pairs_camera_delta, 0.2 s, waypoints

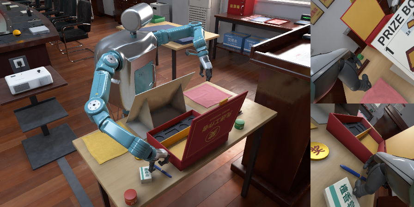R 20 296 1088, 5 85 53, 80 -35 49, 27, tips 16 17 109, 16 74 108, 6 43 74. L 305 -149 1436, 5 84 54, -40 -48 79, 19, tips 17 -23 106, 17 -70 108, 6 -44 74. Base. Camera 854, -5 -85 -53

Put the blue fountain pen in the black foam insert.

R: position x=+8 y=+4 z=-5 rotation rx=-0.1 ry=-2.5 rz=-1.6 grip=-10 thumb thumb_x=+1 thumb_y=+8 thumb_z=-2 index index_x=+1 index_y=-5 index_z=+0 middle middle_x=+0 middle_y=+1 middle_z=+0 | L: position x=+0 y=+0 z=+0 thumb thumb_x=+0 thumb_y=+0 thumb_z=+1 index index_x=+1 index_y=+0 index_z=+0 middle middle_x=+0 middle_y=+0 middle_z=+0 | base forward=+0 left=+0 turn_left=+0.0
